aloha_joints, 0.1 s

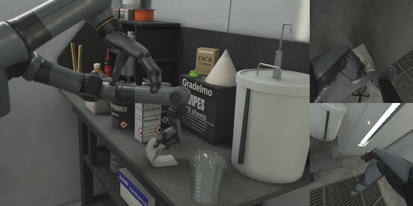R joints 95 37 -51 78 -117 96 -126, 596 38 401, 0 0 -100, 100 0 0, 96, tips 17 -13 122, 29 106 123, 6 107 125, -18 107 121. L joints 47 43 -23 52 61 -105 43, 583 384 62, -61 -51 -61, -46 -39 80, 0, tips 16 -30 124, 23 -43 122, 6 -43 122, -14 -43 56. Torso joints 827. Camera 857 -715 598, -25 92 -30, 96 27 3
[0.816, 0.748, -0.395, 0.906, 1.073, -1.829, 0.750, 0.00, 0.016, -0.030, 0.124, 0.023, -0.043, 0.122, 0.006, -0.043, 0.122, -0.014, -0.043, 0.056, 1.664, 0.648, -0.899, 1.356, -2.037, 1.671, -2.193, 1.00, 0.017, -0.013, 0.122, 0.029, 0.106, 0.123, 0.006, 0.107, 0.125, -0.018, 0.107, 0.121, 0.827]

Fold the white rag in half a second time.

[0.840, 0.741, -0.415, 0.864, 1.058, -1.800, 0.714, 0.00, 0.018, -0.051, 0.117, 0.023, -0.038, 0.120, 0.006, -0.038, 0.119, -0.013, -0.042, 0.056, 1.664, 0.647, -0.899, 1.352, -2.037, 1.669, -2.195, 1.00, 0.017, -0.013, 0.122, 0.029, 0.106, 0.124, 0.006, 0.107, 0.125, -0.018, 0.107, 0.121, 0.827]
